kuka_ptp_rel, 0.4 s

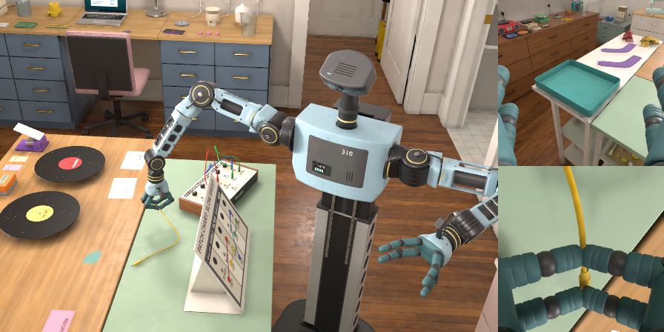R joints -2 109 -61 85 134 -35 -2, 223 -640 69, 0 0 -100, 80 -60 0, 0, tips 19 -5 108, 19 6 108, -19 5 107, -19 -5 106. L joints 73 99 -66 119 -60 15 -114, 544 328 471, 88 -45 -15, -45 -89 0, 112, tips 19 66 131, 19 -66 131, -19 -66 131, -19 66 131. Torso joints 772. Base. Camera 1577 447 1374, -75 -39 -54, -47 88 2

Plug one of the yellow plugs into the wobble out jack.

R: PTP_REL {A1 -0.07, A2 5.03, A3 -5.06, A4 7.53, A5 4.87, A6 5.33, A7 9.26}
L: PTP_REL {A1 -0.03, A2 -0.08, A3 0.01, A4 -0.07, A5 -0.05, A6 0.01, A7 0.02}
